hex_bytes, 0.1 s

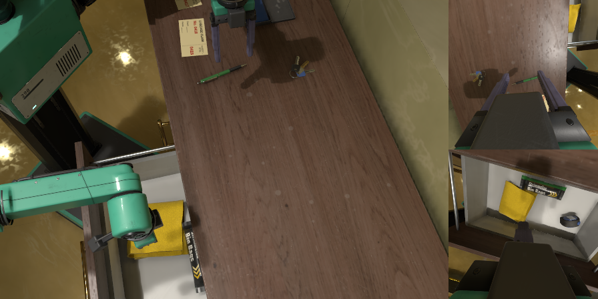R -159 923 239, -2 99 14, 39 14 -91, 0. L 27 764 605, 4 98 -20, -97 0 -23, 62. Camera 1163, 1 90 43, 100 -1 0

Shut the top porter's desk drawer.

76A7D27CD7C9854835FFF7FF800800800800800380
